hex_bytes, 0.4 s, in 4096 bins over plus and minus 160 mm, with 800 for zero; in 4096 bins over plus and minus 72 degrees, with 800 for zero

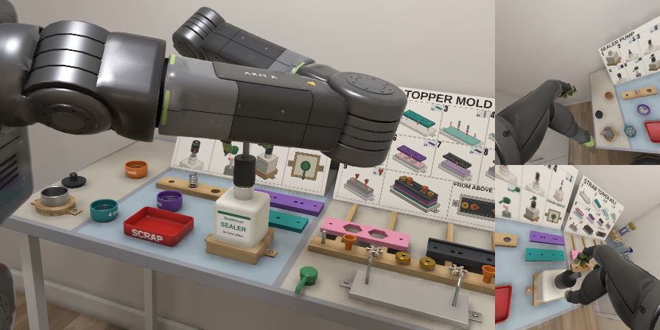R 13 299 880, 0 100 0, 83 0 56, 62, tips 15 8 124, 24 85 126, 6 85 125, -10 40 66, -21 39 59. L -312 45 1027, 0 100 0, -2 0 -100, 96, tips 15 12 123, 21 -106 124, 4 -106 125, -13 -107 122, -28 -104 102. Camera 516, 2 36 93, 100 -5 0

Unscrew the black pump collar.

8027F495B8008008006E98018628008007DF8008007D28018008007F2800800800800800800800800800000800800800800800800800800800800800800800800800
